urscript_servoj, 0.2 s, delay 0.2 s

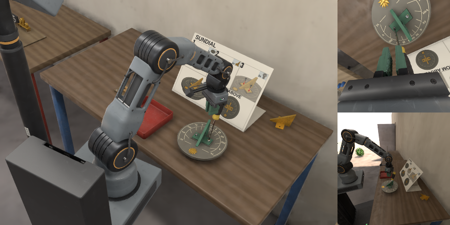R joints 20 25 103 -1 54 -163, 476 -156 1058, -5 1 -100, 60 80 -2, 11. Torso joints 595. Base. Camera -531 -476 1982, 66 33 -67, 47 -88 3
servoj([0.3542, 0.4426, 1.7986, -0.0110, 0.9459, -2.8472])
rq_move(225)
set_torso([0.595])
set_base([0.000, 0.000, 0.0000])

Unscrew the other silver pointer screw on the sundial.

servoj([0.2936, 0.5814, 1.5792, -0.0311, 1.2520, -2.6202])
rq_move(111)
set_base([0.000, 0.000, -0.0004])
